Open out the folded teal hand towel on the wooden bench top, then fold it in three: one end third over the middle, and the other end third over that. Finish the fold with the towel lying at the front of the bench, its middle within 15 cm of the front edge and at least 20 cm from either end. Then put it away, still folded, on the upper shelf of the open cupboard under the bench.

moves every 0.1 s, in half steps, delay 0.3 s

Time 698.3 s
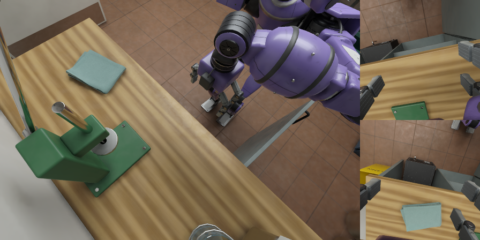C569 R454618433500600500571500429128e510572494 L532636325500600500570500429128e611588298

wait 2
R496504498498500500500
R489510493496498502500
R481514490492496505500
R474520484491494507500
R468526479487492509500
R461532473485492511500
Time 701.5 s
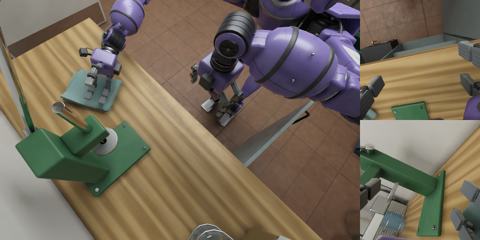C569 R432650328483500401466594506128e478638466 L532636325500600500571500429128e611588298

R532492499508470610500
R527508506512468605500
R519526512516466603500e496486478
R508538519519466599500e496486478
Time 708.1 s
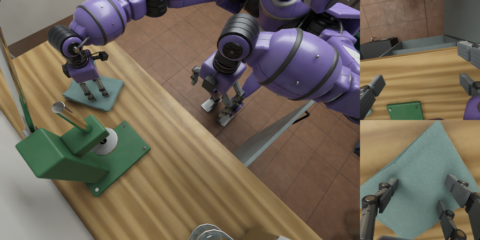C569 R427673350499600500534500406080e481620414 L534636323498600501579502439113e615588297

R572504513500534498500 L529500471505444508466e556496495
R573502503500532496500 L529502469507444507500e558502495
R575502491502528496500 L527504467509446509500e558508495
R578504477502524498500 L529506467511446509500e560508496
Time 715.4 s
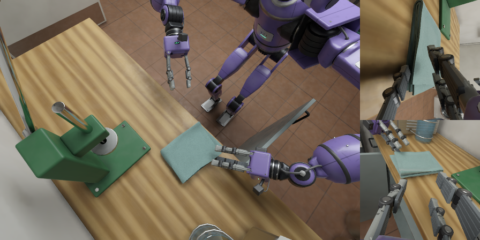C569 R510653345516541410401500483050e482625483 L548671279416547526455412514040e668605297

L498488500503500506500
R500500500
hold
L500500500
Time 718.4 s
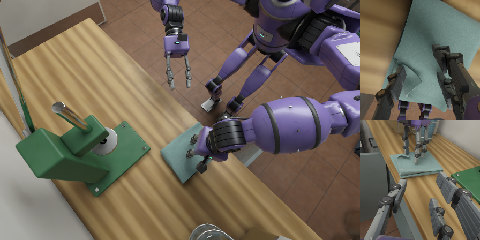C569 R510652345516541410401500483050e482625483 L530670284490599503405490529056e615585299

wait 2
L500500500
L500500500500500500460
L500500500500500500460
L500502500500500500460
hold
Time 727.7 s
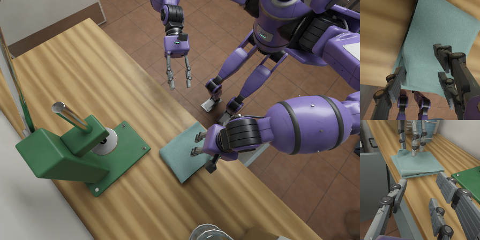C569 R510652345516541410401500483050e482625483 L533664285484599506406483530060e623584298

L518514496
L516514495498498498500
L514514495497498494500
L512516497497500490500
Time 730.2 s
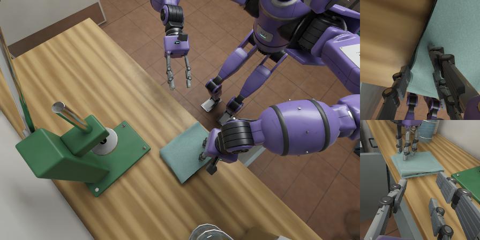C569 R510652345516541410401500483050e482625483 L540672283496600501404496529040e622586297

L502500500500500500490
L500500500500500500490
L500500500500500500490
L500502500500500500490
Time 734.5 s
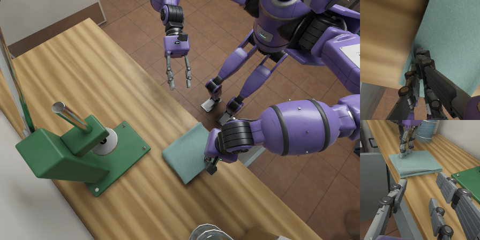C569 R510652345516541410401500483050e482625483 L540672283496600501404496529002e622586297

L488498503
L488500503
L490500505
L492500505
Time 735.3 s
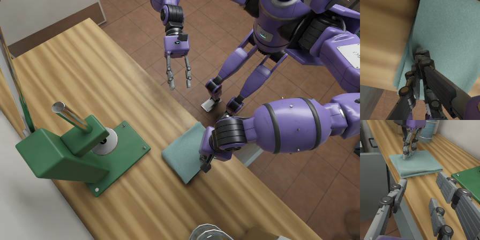C569 R510652345516541410401500483050e482625483 L536672284496600501404496529001e618586298

hold
L498500500
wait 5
L500494500
L498488500
L494478499
L492468499500500502500
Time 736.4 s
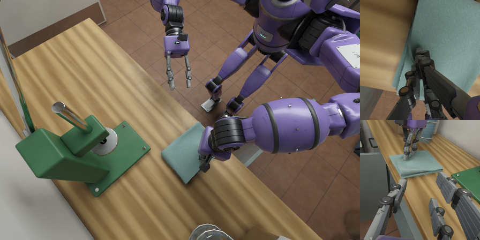C569 R510652345516541410401500483050e482625483 L535672284496600501404496529001e617586298

L488458497503500506500
L484450496503500510500
L479442494503500514500
L477438494505500516500
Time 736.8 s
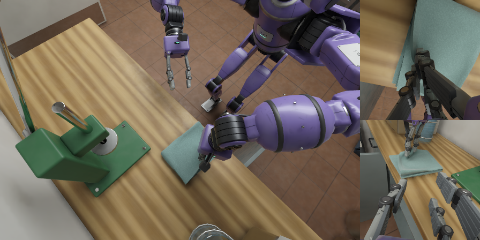C569 R510652345516541410401500483050e482625483 L533665284494600502405494529001e618585298

L477438494505502516500e513486505
L478442496505500516500
L482456498503500512500
L490474497503500508500
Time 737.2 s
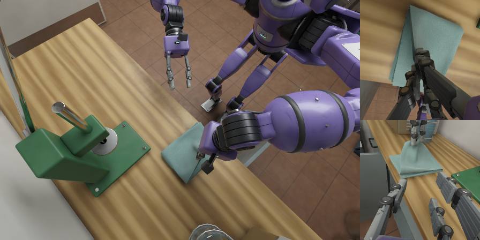C569 R510652345516541410401500483050e482625483 L528652283483598505406482529001e620582299

L494488499
L498496498500500502500
hold
hold
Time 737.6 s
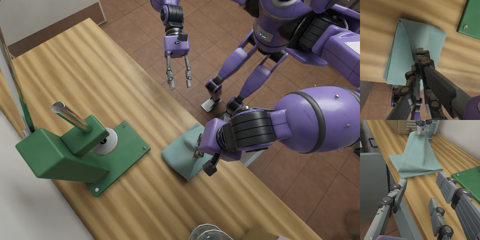C569 R510652345516541410401500483050e482625483 L526645282477597507407476529001e621581299

hold
R500500500498500500500 L500494498
R498502502496500500500 L496484498500500502500
R498504504494500499500 L492470497503500506500
R497506506492500497500 L489458495503500508500
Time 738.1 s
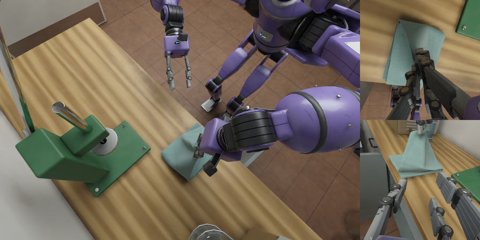C569 R510652345516541410401500483050e482625483 L526645282477597507407476529001e621581299

R497506506490500497500 L487448493503500510500
R495508507490500499500 L483440492503500512500
R497508506488500499500 L483436492503500512500
R497508506488500497500 L483436492503500512500
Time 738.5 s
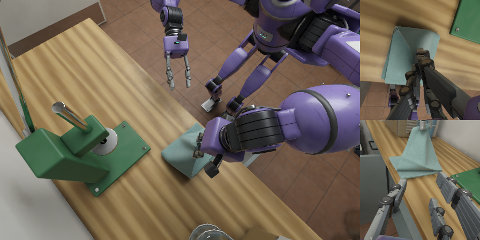C569 R510653346516536408401500483050e483625485 L524639281473596508408472528001e622581300

R497510506488500497500 L483436494503498512500e495484509
R499510506488500497500 L485436493503498512500e495482511
R499510506488500499500 L487436493503498512500
R498510504488500499500 L489438491503498512500
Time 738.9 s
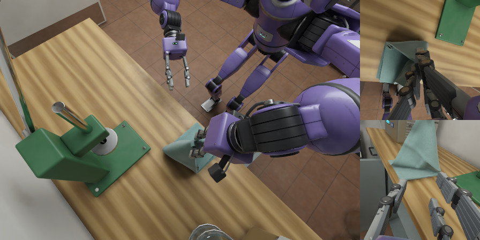C569 R509655347517528405402500483050e485628489 L521625279465593511411463528001e621579300

R498508502490500497500 L489444491503496510500
R498508502492500497500 L491454493503496508500
R498506502494500499500 L494466497503498508500
R500504502496500500500 L496476498
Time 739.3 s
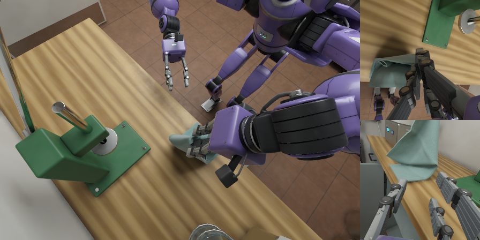C569 R508657349517519403402500483050e486637492 L518611278457589512414455525001e620576302

L498488498
hold
hold
hold
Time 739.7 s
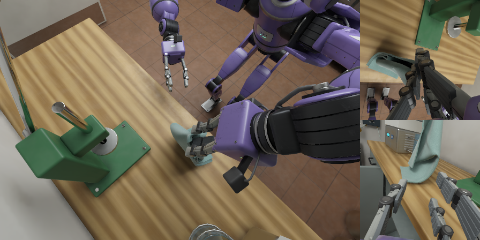C569 R508658349517514402402500482050e488641493 L516603277452587513416450523000e619575303

hold
hold
hold
hold
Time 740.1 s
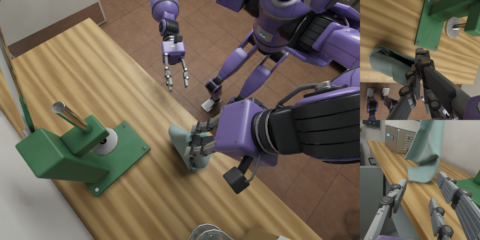C569 R508658349517514402402500482050e488641493 L516603277452587513416450523000e618575303

hold
hold
hold
hold
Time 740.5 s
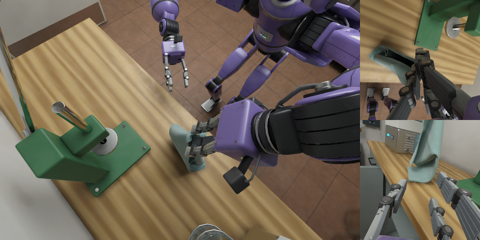C569 R508658349517514402402500482050e488641493 L516603277452587513416450523000e618575303

hold
hold
hold
hold
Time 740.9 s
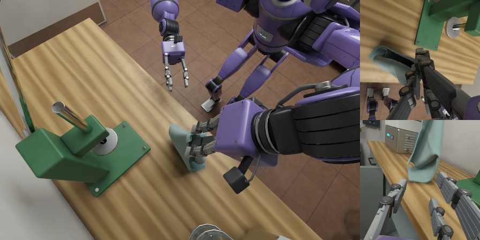C569 R508658349517514402402500482050e488641493 L516603277452587513416450523000e618575303

hold
hold
hold
hold
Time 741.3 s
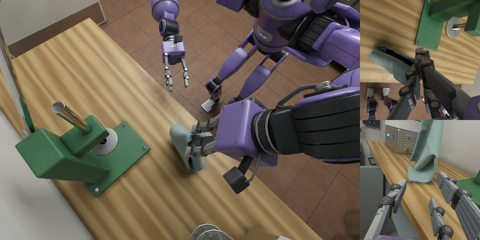C569 R508658349517514402402500482050e488641493 L516603277452587513416450523000e618575303

R503502488502498500500
R508502473504496502500
R515500450508494503500
R522502434512490503500
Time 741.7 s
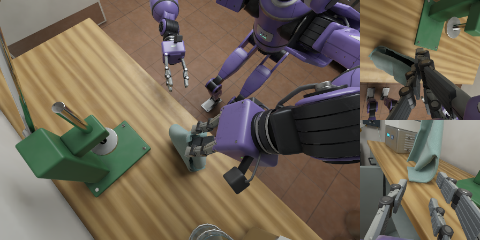C569 R508658349517514402402500482050e488641493 L516603277452587513416450523000e618575303

R525500423514488503500e463480405
R525502419516486504500e468486398
R527502419516486504500e474490398
R525502423514486503500
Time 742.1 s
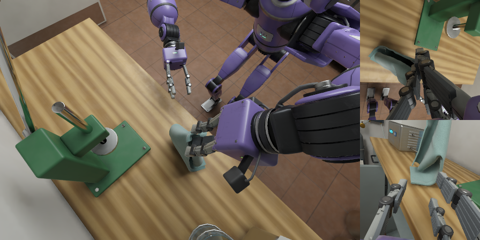C569 R512659337523521405403500476050e480639476 L516603277452587513416450523000e618574303

R521502442510490503500
R513500463508494503500
R506500483
hold
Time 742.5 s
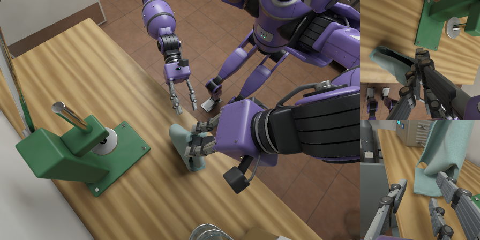C569 R517659322531530410405500468050e477637459 L516603277452587513416450523000e618574303

R500500500
hold
hold
hold
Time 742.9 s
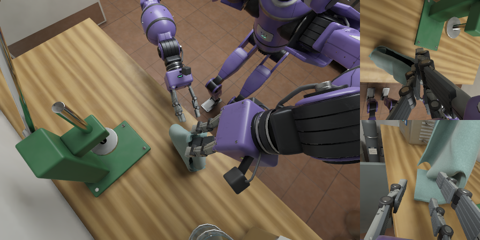C569 R519659317533534412406500465050e476638452 L516603276452587513416450523000e618574303

hold
hold
hold
hold
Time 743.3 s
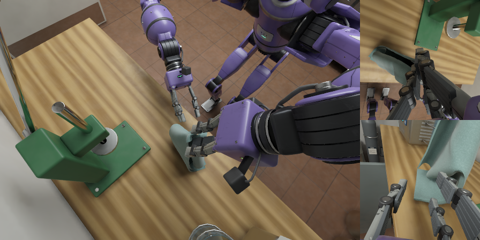C569 R519659317533534412406500465050e476638452 L516603276452587513416450523000e618574303

hold
hold
hold
hold
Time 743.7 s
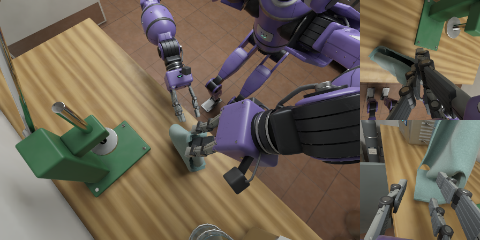C569 R519659317533534412406500465050e476638452 L516603276452587513416450523000e618574303

hold
hold
hold
hold
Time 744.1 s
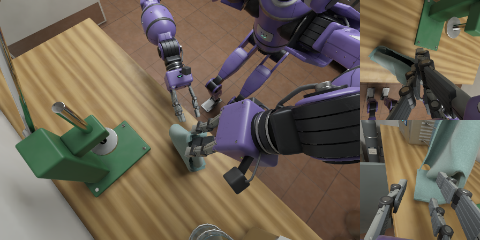C569 R519659317533534412406500465050e476638452 L516603276452587513416450523000e618574303

hold
hold
hold
hold
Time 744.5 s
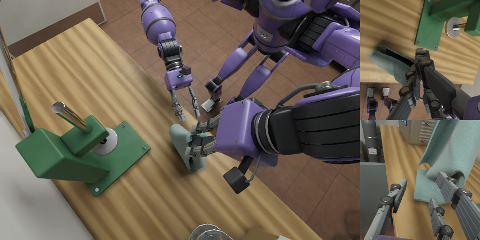C569 R519659317533534412406500465050e476638452 L516603276452587513416450523000e618574303

hold
hold
hold
hold
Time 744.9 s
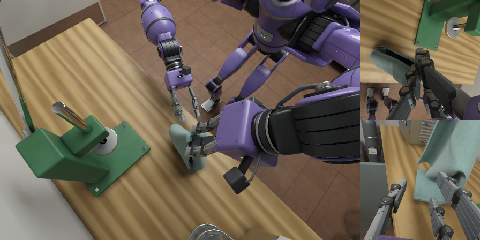C569 R519659317533534412406500465050e476638452 L516603276452587513416450523000e618574303

hold
hold
hold
hold
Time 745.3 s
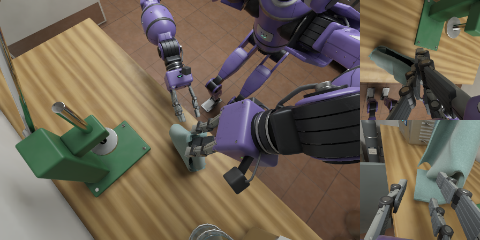C569 R519659317533534412406500465050e476638452 L516603276452587513416450523000e618574303

hold
hold
hold
hold
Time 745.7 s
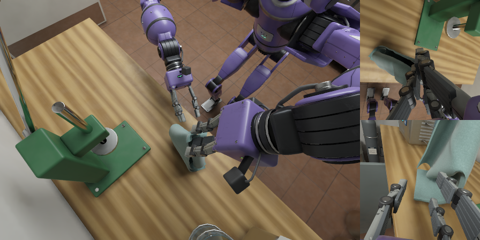C569 R519659317533534412406500465050e476638452 L516603276452587513416450523000e618574303

hold
hold
hold
R503500492498500498488
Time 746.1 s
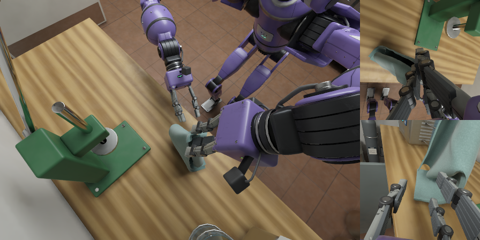C569 R519659317533534412406500465050e476638452 L516603276452587513416450523000e618574303

R508502481494500497500
R515504464488502497500
R518506454486504495500
R519506448486504495500
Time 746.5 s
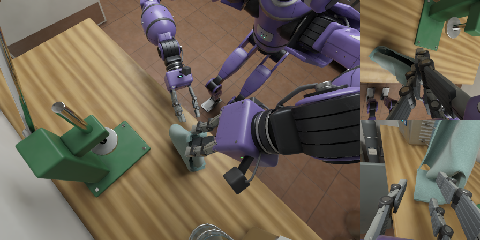C569 R519659315533533412406500465050e476640451 L516603277452587513416450523000e618574303

R519506450487504495500e518558454
R518504452492502497500e516544456
R516502454496502498500e516534456
R514502457496502500500
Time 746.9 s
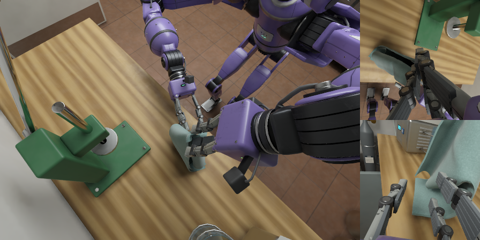C569 R523660305532522408406500467041e479652441 L516603277452587513416450523000e618574303

R514502457
R514502459498500498500
R513500463498500498500
R510502473
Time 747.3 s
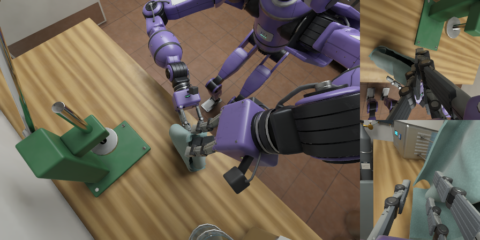C569 R526661297532519407405500468038e482656434 L516603277452587513416450523000e618574303

R506502481
R503500492
hold
hold
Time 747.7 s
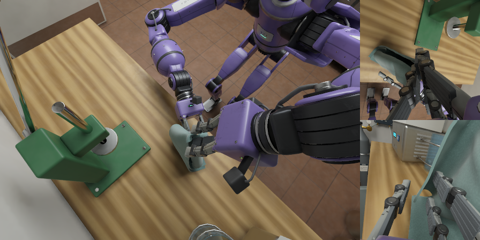C569 R529661288532518407405500467038e485660425 L516603276452587513416450523000e618574303

hold
R500500500
hold
hold
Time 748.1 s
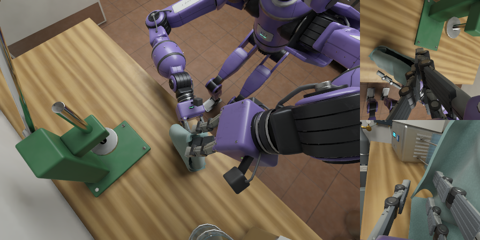C569 R530661287532518407405500468038e485660425 L516603277452587513416450523000e618574303

hold
hold
hold
hold
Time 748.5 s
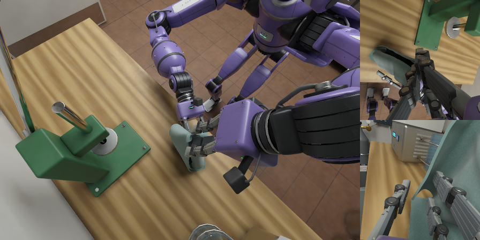C569 R530661287532518407405500468038e485660425 L516603277452587513416450523000e618574303

hold
hold
hold
hold
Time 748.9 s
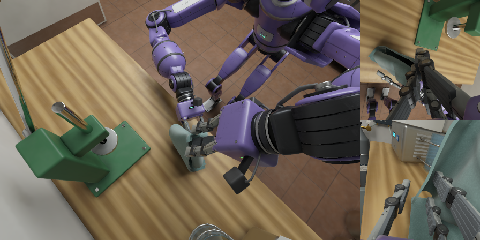C569 R530661287532518407405500468038e485660425 L516603277452587513416450523000e618574303

hold
hold
hold
hold
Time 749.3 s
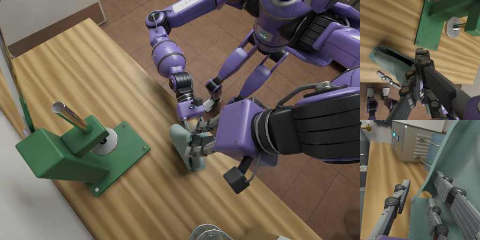C569 R530661287532518407405500468038e485660425 L516603277452587513416450523000e618574303

hold
R502502496498500500500
R503504492
R505508486496502498500
R506508481
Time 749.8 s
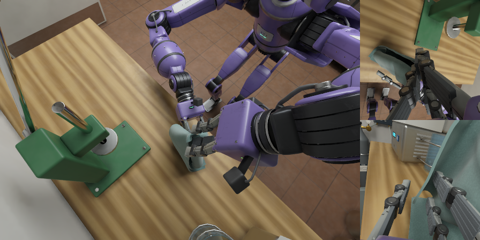C569 R530661287532517407405500468038e485660425 L516603277452587513416450523000e618574303

R506510481496502498500
R504508482494502499500
R505510486
R503506488
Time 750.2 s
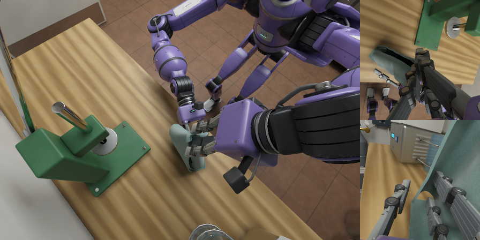C569 R531663284531515406405500468038e487663423 L516603277452587513416450523000e618574303

hold
hold
hold
hold
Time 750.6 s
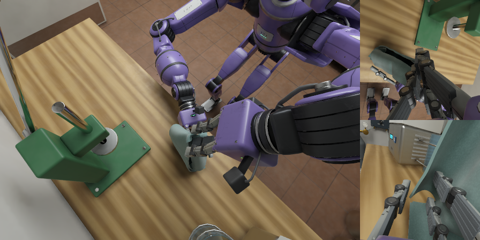C569 R531664281531512406405500469038e490666420 L516603276452587513416450523000e618574303

hold
hold
R502498498498504498462
R504498498496506498500
R506496497494508499500
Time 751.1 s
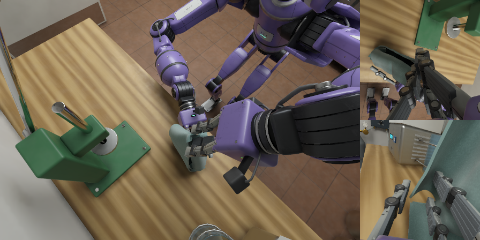C569 R531664281531512406405500469038e490666420 L516603277452587513416450523000e618574303

R502494496494512499500
R500496496494512499500
R500498496496508498500
R500498498498504498500
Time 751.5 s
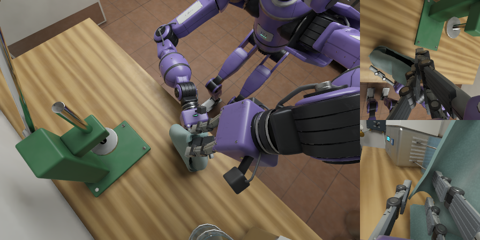C569 R532663280525509404403500475019e496677419 L516603276452587513416450523000e618574303

R500500498498504500500
R502502498500504500500
R502500496
R500498496500502500500
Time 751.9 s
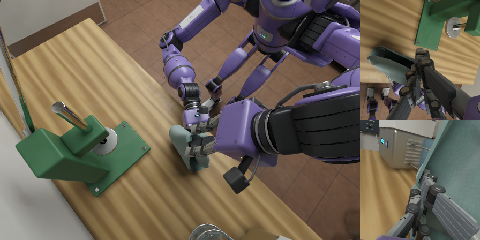C569 R532663280521506402402500479000e500681419 L516603276452587513416450523000e618574303

R500500496
R502502498500502500500
R502500498
hold
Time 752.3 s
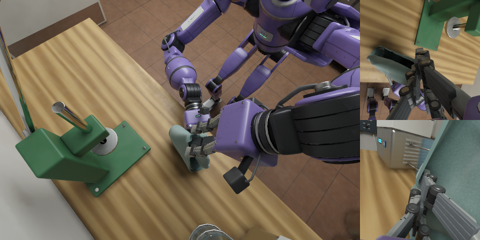C569 R532663279519506402402500481000e502683418 L516603276452587513416450523000e618574303

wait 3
R500500502
R497496508502502504500 L504496498500500502500
R494488517505502508500e487490509 L510494497500498504500
R489478531507504513500e475482516 L520488494503498506500
